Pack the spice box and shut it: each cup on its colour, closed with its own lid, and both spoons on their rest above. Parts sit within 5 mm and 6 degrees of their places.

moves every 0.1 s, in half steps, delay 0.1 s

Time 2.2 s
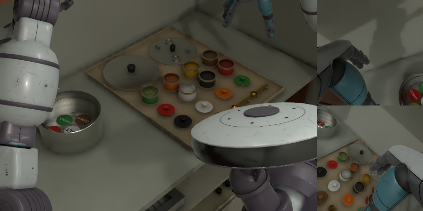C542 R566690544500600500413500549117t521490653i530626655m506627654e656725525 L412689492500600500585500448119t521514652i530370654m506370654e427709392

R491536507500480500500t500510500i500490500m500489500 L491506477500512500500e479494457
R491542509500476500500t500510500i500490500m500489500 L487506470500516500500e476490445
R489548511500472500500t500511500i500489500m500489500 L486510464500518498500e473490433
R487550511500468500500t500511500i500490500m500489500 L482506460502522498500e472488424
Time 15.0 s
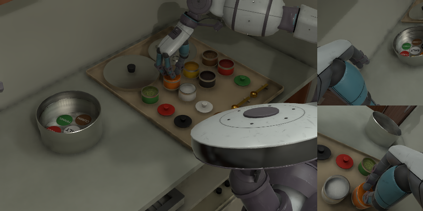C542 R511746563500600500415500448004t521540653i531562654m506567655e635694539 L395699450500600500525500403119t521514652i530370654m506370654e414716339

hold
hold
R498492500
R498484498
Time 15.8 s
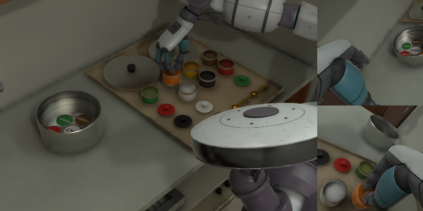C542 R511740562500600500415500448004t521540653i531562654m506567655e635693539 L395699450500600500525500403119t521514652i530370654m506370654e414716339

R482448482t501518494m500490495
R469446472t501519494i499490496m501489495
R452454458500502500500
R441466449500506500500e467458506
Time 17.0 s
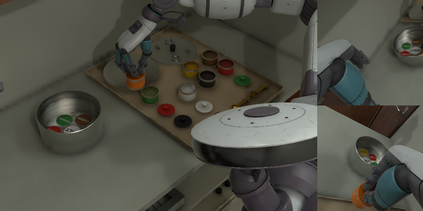C542 R480724535501600500411501455003t522541653i531561654m506567655e614668540 L395699450500600499525500403119t521514652i530370654m506370654e414716339

R433498436500506502500
R433498436
R435500436500504502500
R434500438500504502500
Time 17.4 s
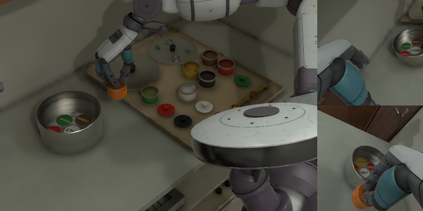C542 R467723522501600500410501457003t522541653i531561654m506567655e602659539 L395699450500600499525500403119t521514652i530370654m506370654e414716339

R437500437500506502500
R437500435
R438502439500504502500
R442502445500504502500
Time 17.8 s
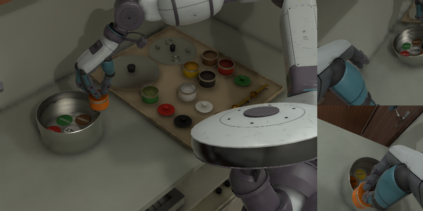C542 R454724509501600500408501460003t522541653i531561654m506567655e588650536 L395699450500600499525500403119t521514652i530370654m506370654e414716339

R451500452500504502500
R459500455500504502500
R466498464
R471498471
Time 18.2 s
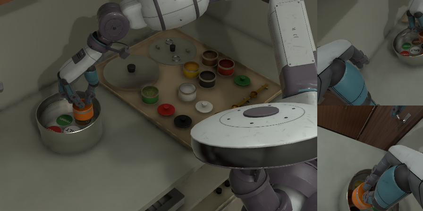C542 R445724500501600500407501463003t522541653i531561654m506567655e577643532 L395699450500600499525500403119t521514652i530370654m506370654e414716339

R478498479
R483500486500502502500
R491500493
hold
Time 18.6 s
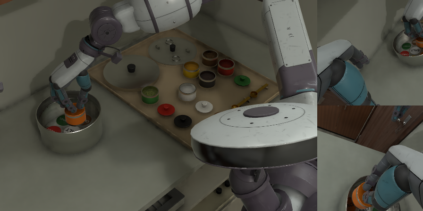C542 R440724495500600500407500464003t522541653i531561654m506567655e571641530 L395699450500600499525500403119t521514652i530370654m506370654e414716339

hold
hold
R500504502
R500512504
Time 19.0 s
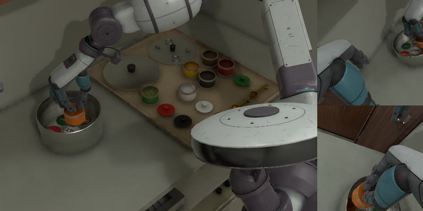C542 R440724495500600500407500464003t522541653i531561654m506567655e571641530 L395699450500600500525500403119t521514652i530370654m506370654e414716339

R501522506
R501528506
R502534504
R500538502t499519494m501488494
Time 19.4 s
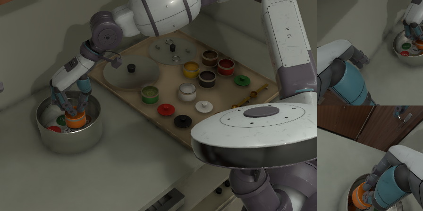C542 R440728496500600500407500464003t522541653i531561654m506567655e570642531 L395699450500600500525500403119t521514652i530370654m506370654e414716339

R500536502
R500532500
R500524500
R500516498
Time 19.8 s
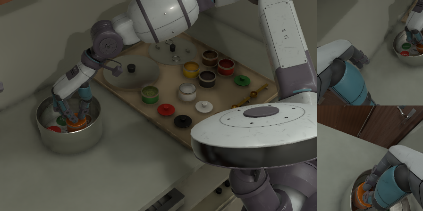C542 R440735496500600500407500464002t522541653i531561654m505566655e568644532 L395699450500600500525500403119t521514652i530370654m506370654e414716339

hold
R502502498
hold
hold
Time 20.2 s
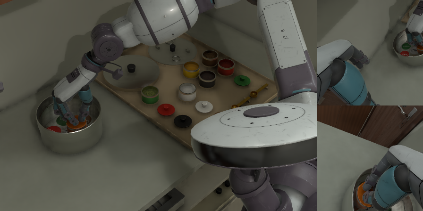C542 R440737496500600500407500464002t522541653i531561654m505566655e568645532 L395699450500600500525500403119t521514652i530370654m506370654e414716339

hold
R498504502
R498508500
R500516500
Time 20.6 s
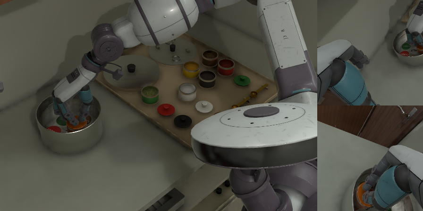C542 R440737496500600500407500464002t522541653i531561654m505566655e568645532 L395699450500600500525500403119t521514652i530370654m506370654e414716339

R500522500
R500526500
R500524500
R500522500
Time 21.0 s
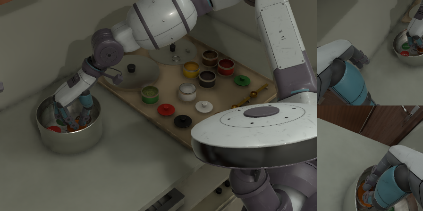C542 R440742496500600500407500464002t522541653i531561654m505566655e566646532 L395699450500600500525500403119t521514652i530370654m506370654e414716339

R500520500e492500499
R500518498
R502516498
R502514498
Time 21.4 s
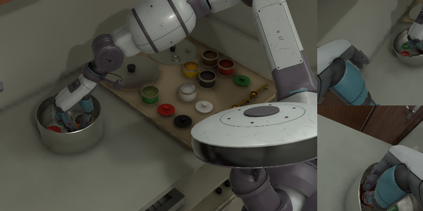C542 R440746496500600500407500464002t522541653i531561654m505566655e565647532 L395699450500600500525500403119t521514652i530370654m506370654e414715339

R502512500
R502508500
R502506500
hold
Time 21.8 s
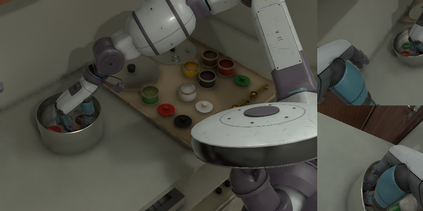C542 R440748496500600500407500464002t522541653i531561654m505567655e564647532 L395699450500600500525500403119t521514652i530370654m506370654e414716339

hold
R500502500t498514496i499493498m501491496
R500498500t499505499i500498499m500497499
Rt500499500i500500499m500501500
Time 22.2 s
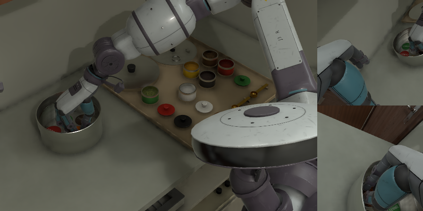C542 R440748496500600500407500464003t522541653i530561654m505567655e564647532 L395699450500600500525500403119t521514652i530370654m506370654e414716339

Ri500501500
Ri500505501
Rt501501499i501508502m500501499
Rt501499499i501508501m500503499
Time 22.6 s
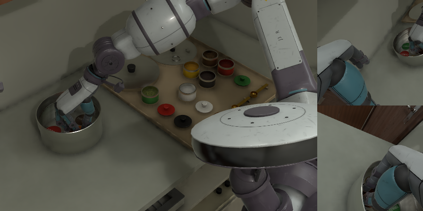C542 R440748496500600500407500464005t521538653i530560654m505568655e564647532 L395699450500600500525500403119t521514652i530370654m506370654e414716339

Rt501494499i500509498m500509499
Rt500491500i501525499m501513499
Rt499494501i500524499m501511500
Rt499499501i499514501m501504501
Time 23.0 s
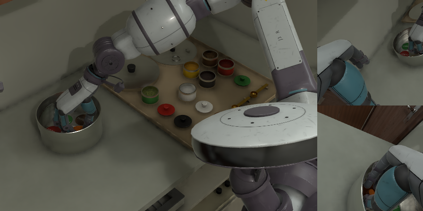C542 R440748496500600500407500464025t522532653i531575653m505579654e564647532 L395699450500600500525500403119t521514652i530370654m506370654e414716339

R500496500t500501501i499501501m500501501
R500490500t500502500
R500478498t500502500
R500464498t500502500
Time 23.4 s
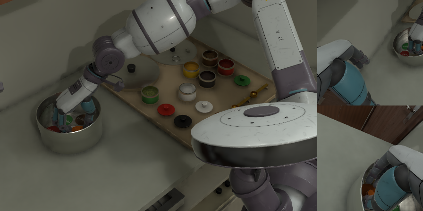C542 R440746496500600500407500464029t521532653i530582654m506582655e565647532 L395699450500600500525500403119t521514652i530370654m506370654e414716339

R500450500t500502500
R500438500
R515434508
R538436522500498500500e558496506
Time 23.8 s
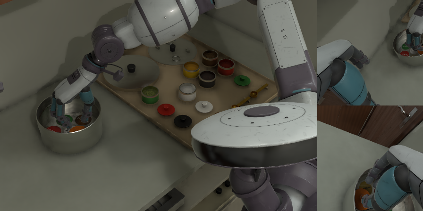C542 R440736495500600500407500464027t522534653i530581654m506582655e568645532 L395699450500600500525500403119t521514652i530370654m506370654e414716339

R564456537
R583480550498496498500
R593502553498494498500
R593510553500494498500
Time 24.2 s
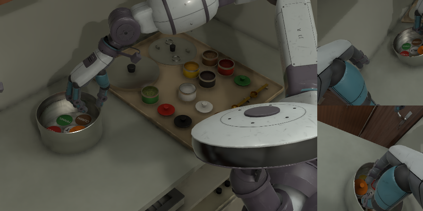C542 R454728503500600500408500462027t522535653i530581654m506582655e583647535 L395699450500600500525500403119t521514652i530370654m506370654e414716339

R593512551500494498500
R593510551500496498500
R593508551500496498500
R595510553500496498500
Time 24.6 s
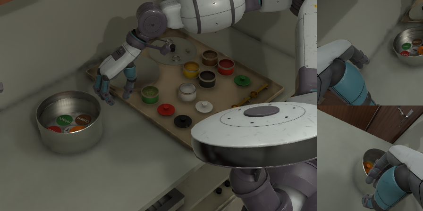C542 R472730514499600500409499459027t522535653i530581654m506582655e604659539 L395699450500600500525500403119t521514652i530370654m506370654e414716339

R595512553500496498500
R595512553500496498500
R593510553500494498500
R592510555
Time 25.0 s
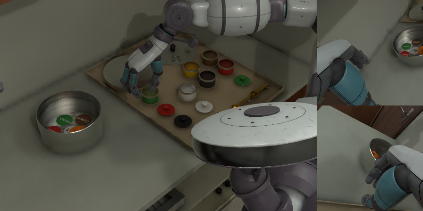C542 R491732524499600500410499456027t522535653i530581654m506582655e624676540 L395699450500600500525500403119t521514652i530370654m506370654e414716339

R591510552500496496500
R593512553500496496500
R593510551500494496500
R595512553
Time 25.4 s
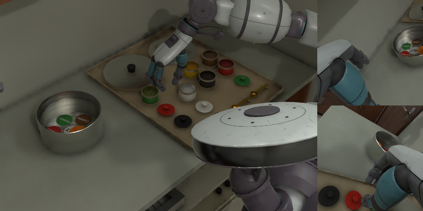C542 R510734535499600500412499453027t522535653i530581654m506582655e639698537 L395699450500600500525500403119t521514652i530370654m506370654e414716339

R593510553500496498500
R590510554500496498500
R590508554500494496500
R593510553500494496500
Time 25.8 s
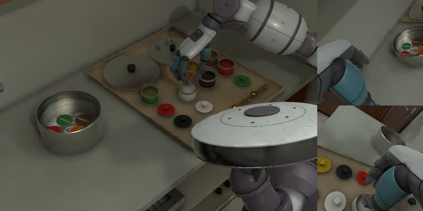C542 R528736546498600500413499450027t522535653i530581654m506582655e648722531 L395699450500600500525500403119t521514652i530370654m506370654e414716339

R595510553
R597512551500496496500e519548474
R595510553500496496500
R593508553500494496500
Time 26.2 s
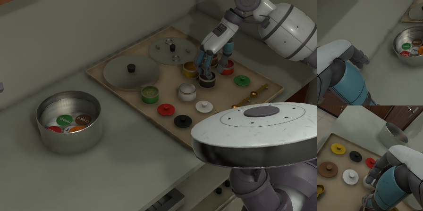C542 R547738556499600500415499447027t522535653i530581654m506582655e651736525 L395699450500600500525500403119t521514652i530370654m506370654e414716339

R591506552
R587504550500496496500e524494485
R577512547500496496500e534476484
R566522540500496496500e534472484
